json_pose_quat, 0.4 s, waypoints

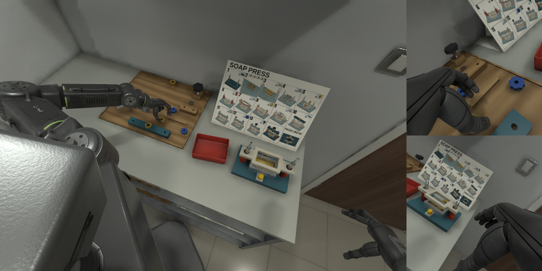R 542 -188 251, -10 26 -96, 72 68 12, 81, tips 13 -10 103, 18 89 104, 3 90 105, -11 90 102, -24 88 86. L 309 494 77, 10 -26 -96, -93 -37 0, 42, tips 13 -12 104, 20 -67 105, 5 -67 105, -8 -34 56, -18 -33 50. Base. Camera 187 -57 753, 29 47 -83, 88 -47 4
{"right": {"position": [0.542, -0.188, 0.251], "rotation": [0.096, -0.383, -0.913, -0.104], "gripper": 0.081, "thumb": [0.013, -0.010, 0.103], "index": [0.018, 0.089, 0.104], "middle": [0.003, 0.090, 0.105], "ring": [-0.011, 0.090, 0.102], "little": [-0.024, 0.088, 0.086]}, "left": {"position": [0.309, 0.494, 0.077], "rotation": [0.081, 0.820, -0.554, 0.118], "gripper": 0.042, "thumb": [0.013, -0.012, 0.104], "index": [0.020, -0.067, 0.105], "middle": [0.005, -0.067, 0.105], "ring": [-0.008, -0.034, 0.056], "little": [-0.018, -0.033, 0.050]}, "base": [0.000, 0.000, 0.000]}

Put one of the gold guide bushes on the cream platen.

{"left": {"position": [0.288, 0.532, 0.052], "rotation": [0.083, 0.833, -0.531, 0.131], "thumb": [0.013, -0.013, 0.105], "index": [0.020, -0.066, 0.105], "middle": [0.006, -0.067, 0.105], "little": [-0.018, -0.032, 0.050]}, "base": [0.000, 0.000, 0.001]}
